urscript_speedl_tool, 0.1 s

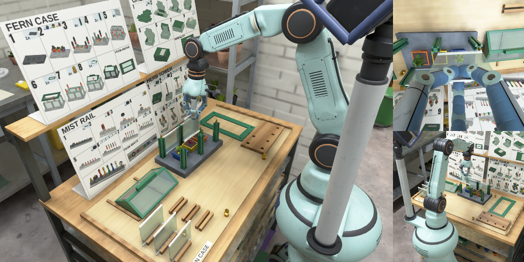R -8 557 907, -6 99 -9, -92 -8 -39, 1, tips 0 -6 147, 6 3 146, -10 6 147. Base. Camera 810, 0 57 82, 100 0 0

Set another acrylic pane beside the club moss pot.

speedl(in_tool([-0.005, -0.009, 0.025, -0.06, -0.01, 0.09]), a=5)
rq_move(255)
set_thumb([0.000, 0.000, 0.000])
set_index([0.000, 0.000, 0.000])
set_middle([0.000, 0.000, 0.000])
set_base([0.000, 0.000, 0.00])
